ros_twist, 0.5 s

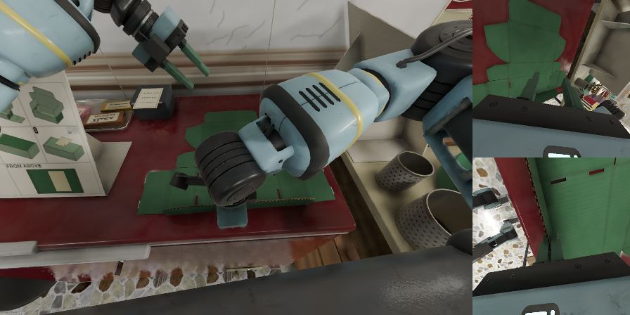R 367 -22 39, 17 -1 -99, 98 -5 17, 3. L 623 25 212, -6 -61 -79, -7 -79 61, 44. Base. Head -8 52. Camera 206 -11 426, 61 -9 -79, -14 -99 0

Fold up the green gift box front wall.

right_twist: {linear: {x: 0.024, y: -0.001, z: -0.001}, angular: {x: 0.03, y: 0.64, z: 0.01}}
right_gripper: {position: 0.000}
left_twist: {linear: {x: 0.000, y: 0.000, z: 0.000}, angular: {x: 0.00, y: 0.00, z: 0.00}}
left_gripper: {position: 0.044}
cmd_vel: {linear: {x: 0.000, y: 0.000}, angular: {z: 0.000}}
head: {pan: 0.00, tilt: 0.00}
